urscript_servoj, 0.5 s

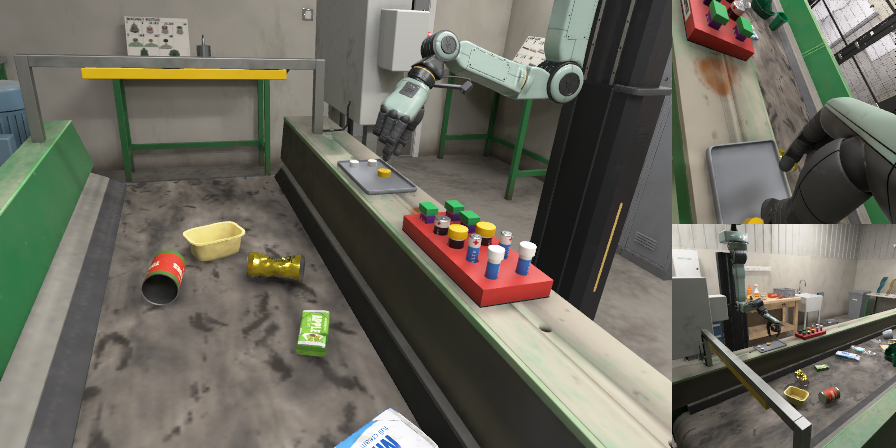R joints 3 -7 115 18 -72 -49, 524 41 279, 17 -16 -97, 75 66 2, 21, tips 20 28 149, 20 85 150, 8 52 90, -14 48 80. Torso joints 827. Base. Camera 997 1055 590, -29 -86 -41, -95 30 5
servoj([0.0532, -0.1186, 2.0089, 0.3194, -1.2579, -0.8513])
rq_move(209)
set_thumb([0.020, 0.028, 0.149])
set_index([0.020, 0.085, 0.150])
set_middle([0.008, 0.052, 0.090])
set_ring([-0.014, 0.048, 0.080])
set_torso([0.827])
set_base([0.000, 0.000, 0.0000])

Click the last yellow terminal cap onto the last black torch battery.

servoj([0.1722, -0.1419, 1.9371, 0.3871, -1.1821, -0.9992])
rq_move(208)
set_thumb([0.020, 0.029, 0.149])
set_middle([0.007, 0.053, 0.089])
set_ring([-0.014, 0.048, 0.079])
set_base([0.000, 0.000, -0.0001])
